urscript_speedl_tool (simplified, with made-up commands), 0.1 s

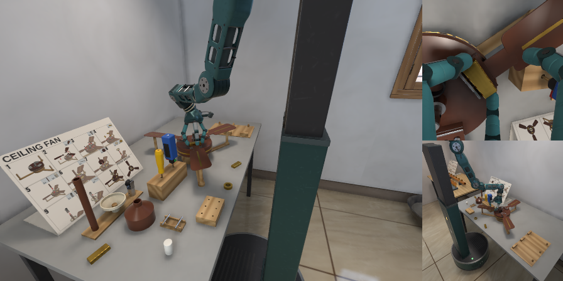R -85 390 856, 8 94 -34, -75 -17 -64, 70, tips 0 -37 152, 43 25 153, -38 22 153. Base. Camera 1249, -1 41 91, 100 3 0

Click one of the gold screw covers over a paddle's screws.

speedl(in_tool([-0.009, -0.002, 0.016, 0.00, 0.00, 0.00]), a=5)
rq_move(160)
set_thumb([0.000, 0.000, 0.000])
set_index([0.000, 0.000, 0.000])
set_middle([0.000, 0.000, 0.000])
set_base([0.000, 0.000, 0.00])
